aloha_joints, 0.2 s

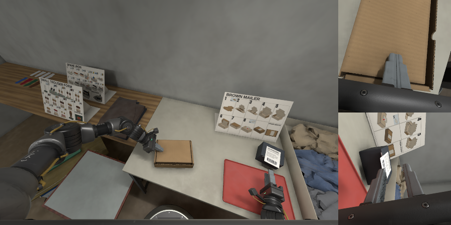R joints -28 38 -34 93 67 -1 -51, 328 -510 925, 90 -43 -9, 11 3 99, 30. L joints 57 23 -93 73 -42 11 43, 482 49 884, -12 -65 -75, -99 4 12, 0. Torso joints 924. Base. Head 0 48. Camera 128 0 1619, 67 0 -74, 0 -100 0
[0.990, 0.408, -1.627, 1.278, -0.729, 0.192, 0.745, 0.00, -0.493, 0.663, -0.593, 1.623, 1.177, -0.013, -0.896, 0.27, 0.924, 0.000, 0.000, 0.000, 0.000, 0.837]

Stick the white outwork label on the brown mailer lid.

[0.988, 0.402, -1.632, 1.267, -0.735, 0.194, 0.745, 0.04, -0.448, 0.649, -0.518, 1.586, 1.102, -0.205, -0.797, 0.27, 0.924, 0.000, 0.000, 0.000, 0.000, 0.837]
